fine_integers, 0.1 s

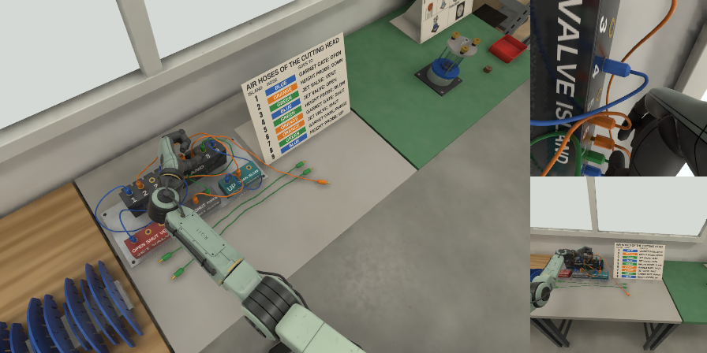R 920 37 133, 30 -87 -39, 95 29 8, 8, tips 22 37 128, 24 76 130, 8 53 86, -13 49 79. Base. Camera 384 187 948, 36 -30 -88, -52 -85 7
91954,3726,13343,12592,16124,-7390,837,2244,3661,12849,2380,7562,13030,791,5253,8644,-1325,4867,7929,0,0,0

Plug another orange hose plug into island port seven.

91965,3629,13731,12592,16110,-7414,789,2244,3761,12849,2391,7518,13008,791,5238,8866,-1328,4868,7948,-1,0,-2
